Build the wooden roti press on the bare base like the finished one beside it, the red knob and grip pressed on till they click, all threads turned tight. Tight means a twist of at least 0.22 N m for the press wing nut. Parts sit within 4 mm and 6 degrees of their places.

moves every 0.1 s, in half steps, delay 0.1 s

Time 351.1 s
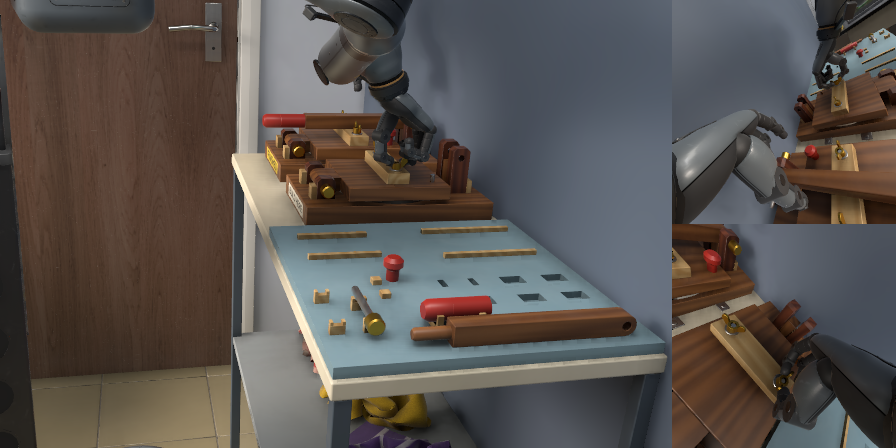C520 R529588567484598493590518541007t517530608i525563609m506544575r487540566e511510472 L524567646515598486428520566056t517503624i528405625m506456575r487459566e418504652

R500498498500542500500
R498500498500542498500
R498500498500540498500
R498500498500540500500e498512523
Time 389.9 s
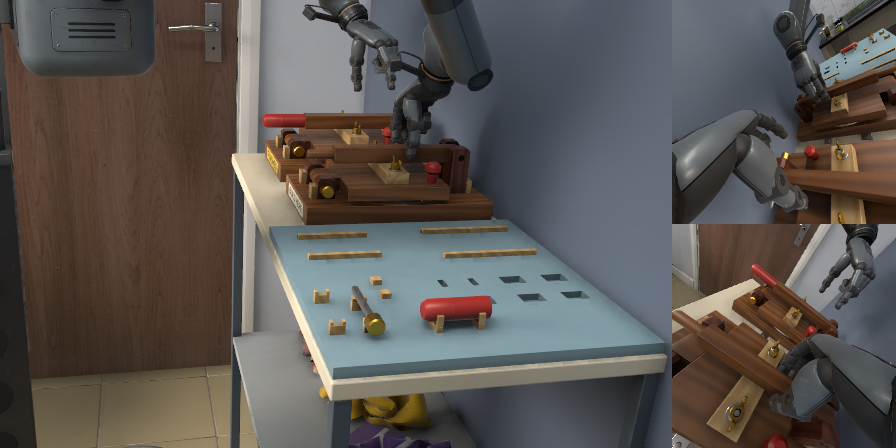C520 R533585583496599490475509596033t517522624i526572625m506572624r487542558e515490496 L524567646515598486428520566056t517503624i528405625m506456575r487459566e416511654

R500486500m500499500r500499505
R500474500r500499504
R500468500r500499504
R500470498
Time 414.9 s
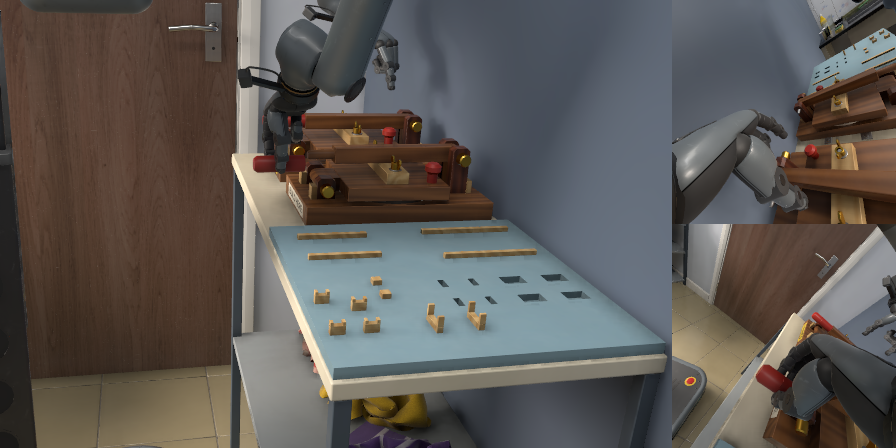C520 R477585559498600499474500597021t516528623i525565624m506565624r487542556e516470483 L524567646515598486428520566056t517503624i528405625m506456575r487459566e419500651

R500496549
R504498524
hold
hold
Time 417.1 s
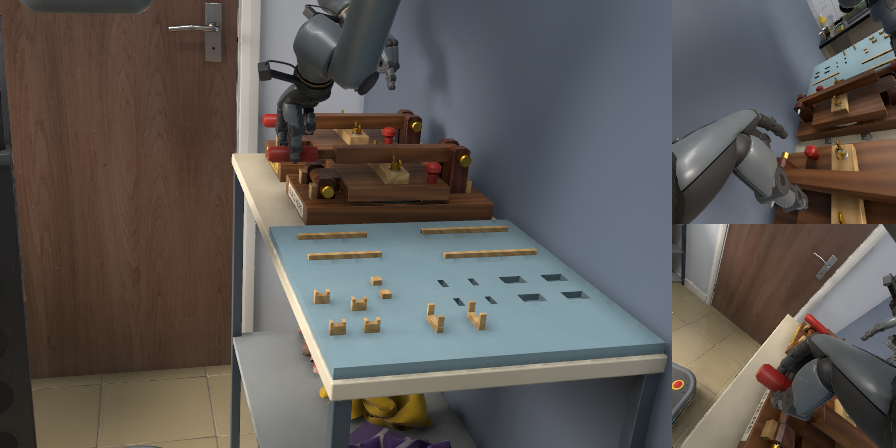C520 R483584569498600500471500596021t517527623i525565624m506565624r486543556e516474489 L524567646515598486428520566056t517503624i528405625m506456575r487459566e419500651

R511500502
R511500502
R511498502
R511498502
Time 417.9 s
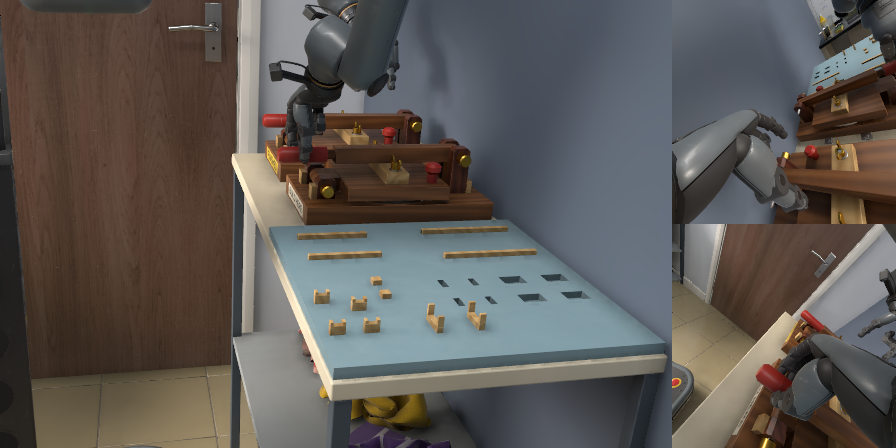C520 R487585571498600500471500596021t517527623i525565624m506565624r486543556e516476487 L524567646515598486428520566056t517503624i528405625m506456575r487459566e419500651

R511500502
R509498503
R509498503
R511500502
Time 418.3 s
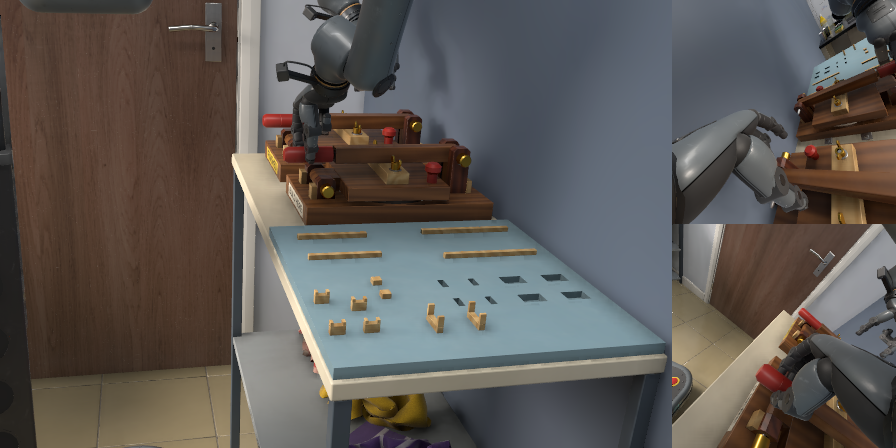C520 R490585571498600500471500596021t517527623i525565624m506565624r486543556e516477486 L524567646515598486428520566056t517503624i528405625m506456575r487459566e419500651

R509500503
hold
hold
R506500501t506540481m500479490
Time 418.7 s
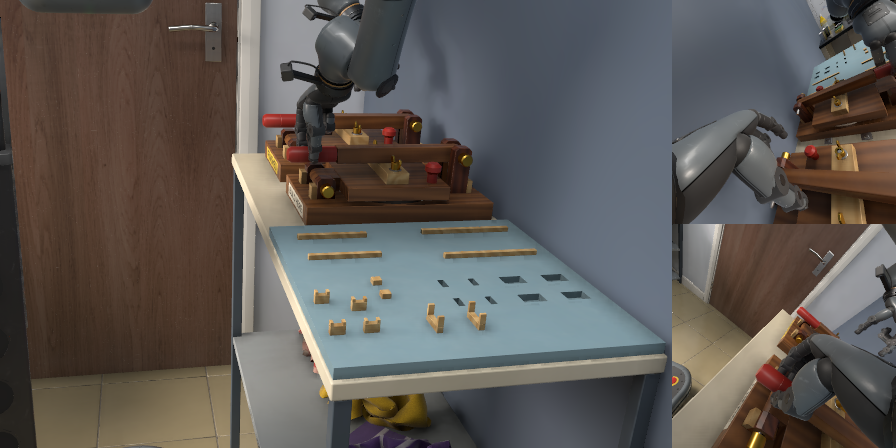C520 R491585572498600500471500596021t517527623i525565624m506564624r486543556e516478485 L524566646515598486428520566056t517503624i528405625m506456575r487459566e419500651

R512500502t506541480
R517498503
R521498505
hold
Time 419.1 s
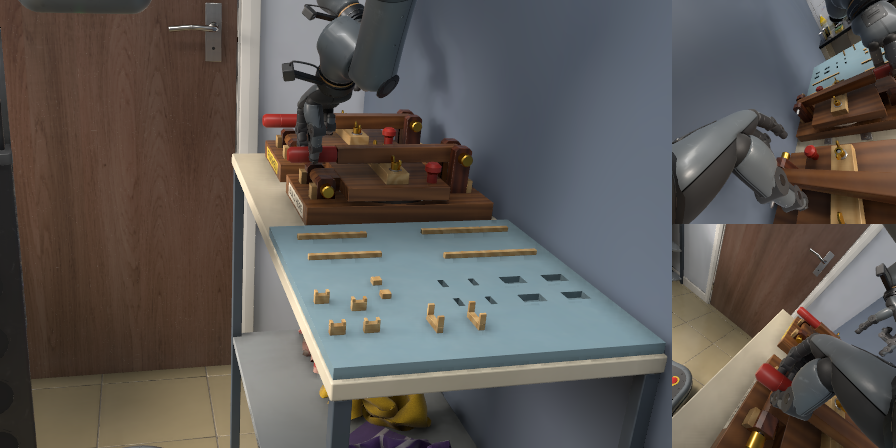C520 R491585572498600499471500596020t518528623i525565624m506564624r486543556e516479485 L524566646515598486428520566056t517503624i528405625m506456575r487459566e419500651

hold
hold
R523500504
R527500506
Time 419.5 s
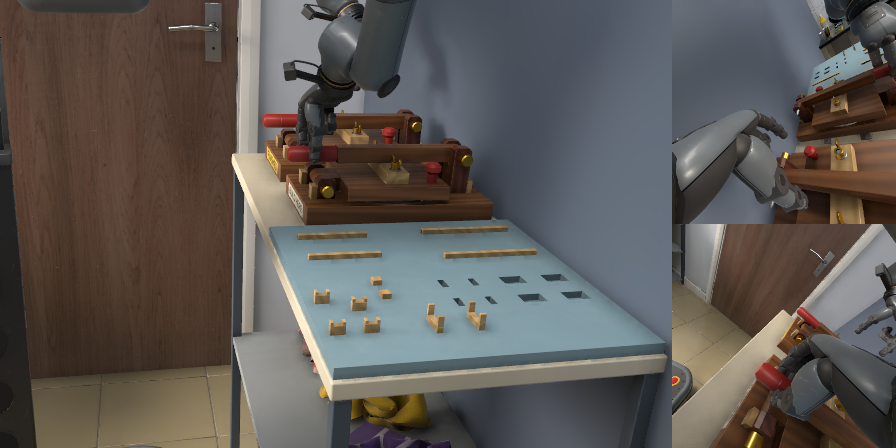C520 R492585572497600499470500595020t519528623i525566624m506564624r486543556e516480485 L524566646515598486428520566056t517503624i528405625m506456575r487459566e419500651

R527498504
R525498504
hold
hold
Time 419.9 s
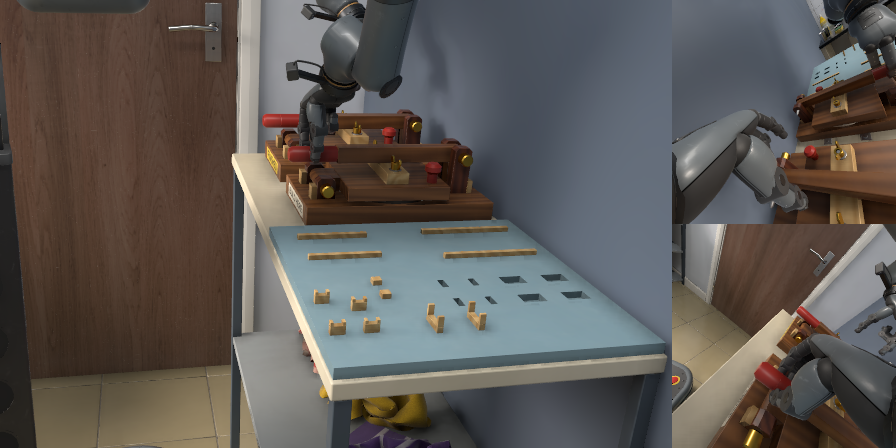C520 R492585572497600499470500595020t520528623i525566624m506565624r486543556e516480484 L524566646515598486428520566056t517503624i528405625m506456575r487459566e419500651

hold
R517500503
R511500502
R504500501
R500500500
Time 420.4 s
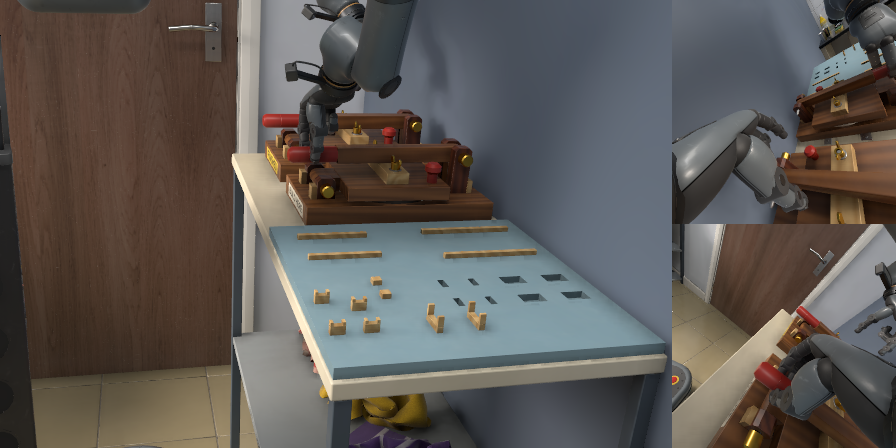C520 R492585572498600499470500596020t520528623i525565624m506565624r486543556e516480485 L524566646515598486428520566056t517503624i528405625m506456575r487459566e419500651

R498500500
R496500503
R494500503
R494500503
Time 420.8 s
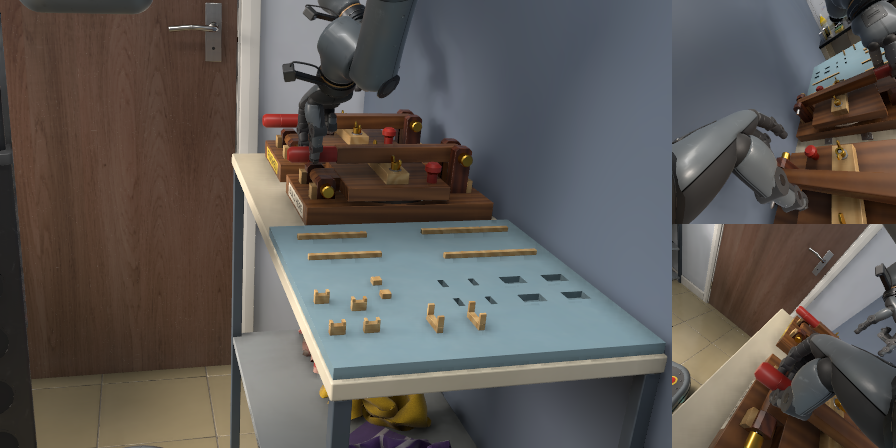C520 R492585572498600500471500596020t519528623i525565624m506565624r486543556e516479486 L524567646515598486428520566056t517503624i528405625m506456575r487459566e419500651

hold
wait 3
R498500500
hold
hold
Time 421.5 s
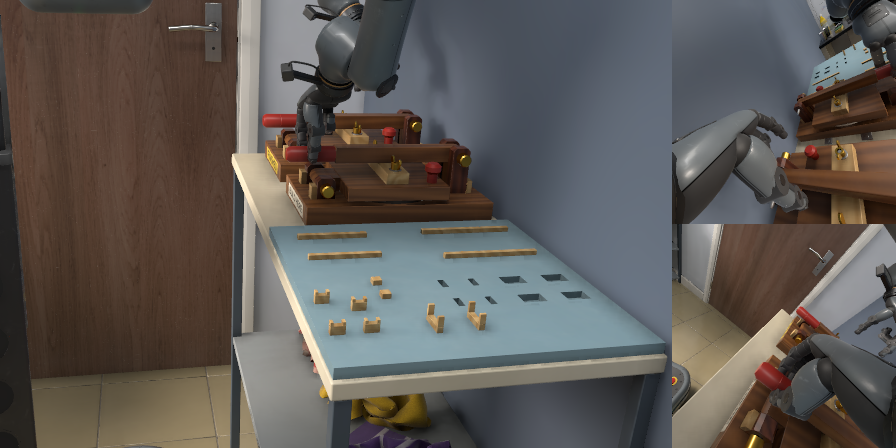C520 R491585573498600500471500596020t519528623i525566624m506565624r486543556e516478487 L524567646515598486428520566056t517503624i528405625m506456575r487459566e419500651

hold
R498500498
R496500499
hold
hold
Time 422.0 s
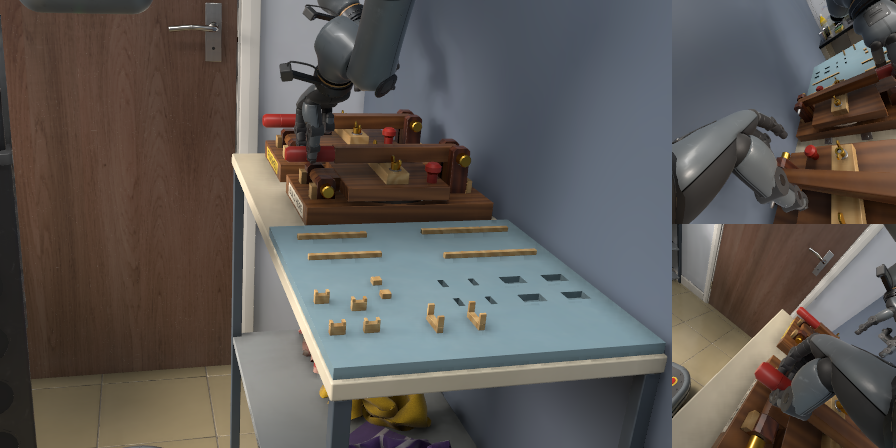C520 R491585573498600500471500596020t519528623i525566624m506565624r486543556e516478487 L524567646515598486428520566056t517503624i528405625m506456575r487459566e419500651

hold
R498498498t501522493i499489497m500489496
Rt499500500i500499500m500499500
R500498500t500499500i500501500m500501500
Rt500499500i500502500m500502500
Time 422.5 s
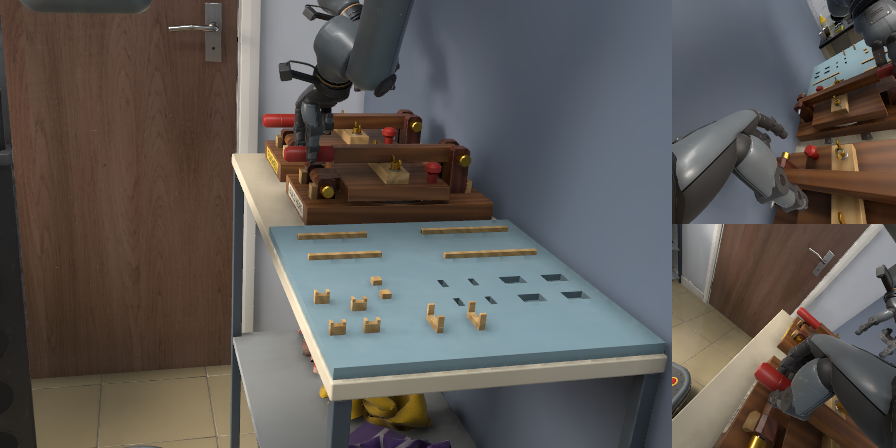C520 R490585573498600500471500596023t519526623i525566624m506565625r486543556e516478487 L524567646515598486428520566056t517503624i528405625m506456575r487459566e419500651

Rt500499500i500502500m500502500
Ri500503500m500502500
Rt499492500i501508500m500508500r500498504
Ri501509500m500508500r500497506
Rt498494500i500505500r500497507
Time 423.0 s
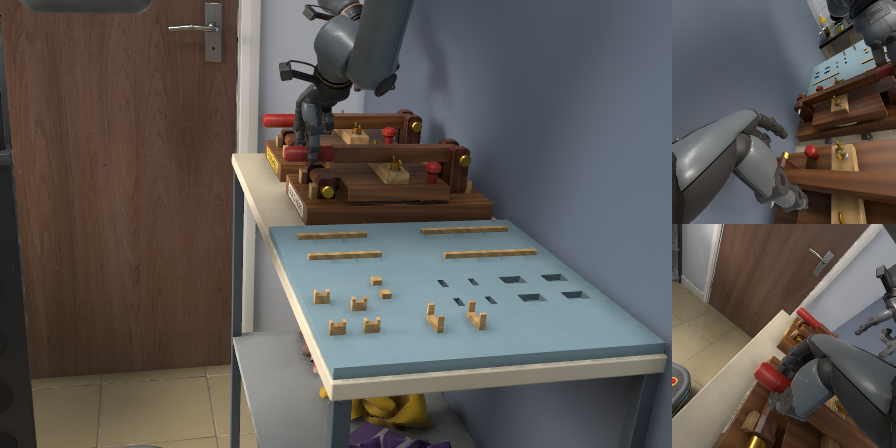C520 R491585573498600500471500596030t519523623i526571625m506569625r486543557e516478487 L524567646515598486428520566056t517503624i528405625m506456575r487459566e419500651

R500498500r500499506
R500484500r500500504
R500466500
R500444500r500500502
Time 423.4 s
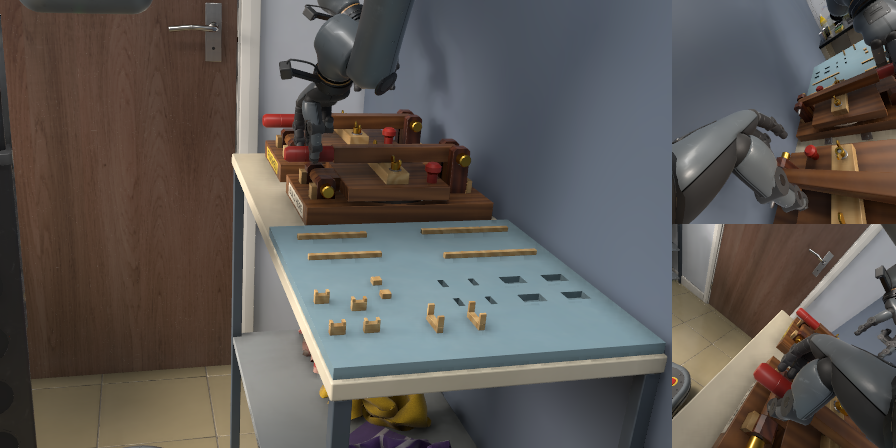C520 R491583573498600500471500596042t517517623i526576625m506576625r487540565e516477486 L524567646515598486428520566056t517503624i528405625m506456575r487459566e419500651

R500430500
R500424500e493444481
R500426498
R500438500
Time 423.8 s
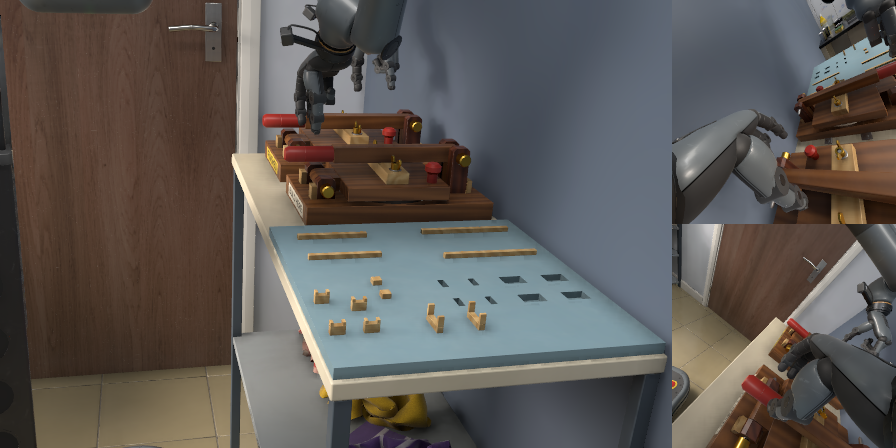C520 R491570573498600500471500596042t517517623i526576625m506576625r487540567e515465484 L524567646515598486428520566056t517503624i528405625m506456575r487459566e419500651

R500456500
R500478500
hold
R500500500
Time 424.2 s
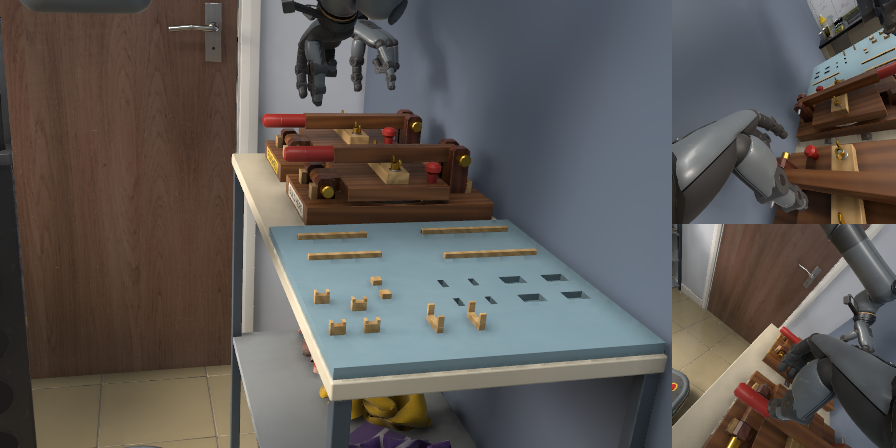C520 R491560572498600499471500596042t517517623i526576625m506576625r487540567e513458481 L524566646515598486428520566056t517503624i528405625m506456575r487459566e419500651

hold
hold
hold
hold
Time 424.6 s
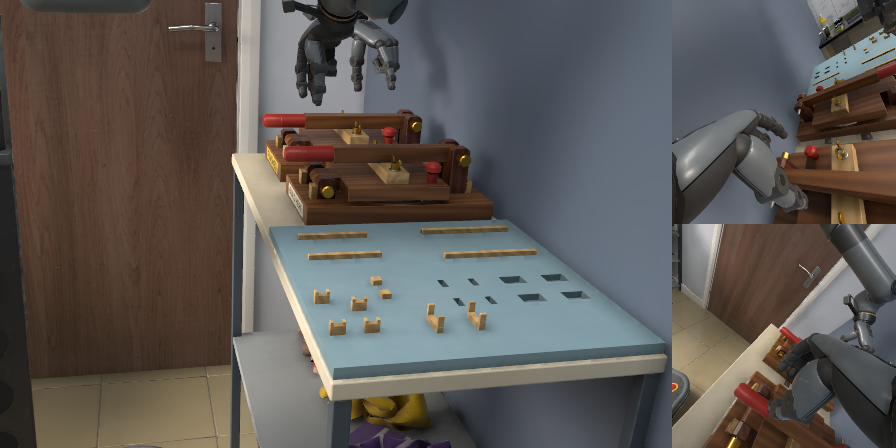C520 R491560572498600499471500596042t517517623i526576625m506576625r487540567e513458481 L524567646515598486428520566056t517503624i528405625m506456575r487459566e419500651

hold
hold
hold
hold
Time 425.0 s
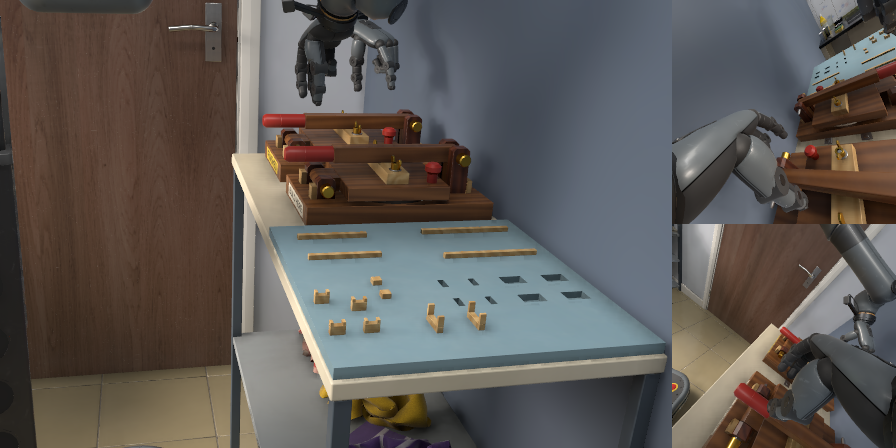C520 R491560572498600499471500596042t517517623i526576625m506576625r487540567e513458481 L524567646515598486428520566056t517503624i528405625m506456575r487459566e419500651

done
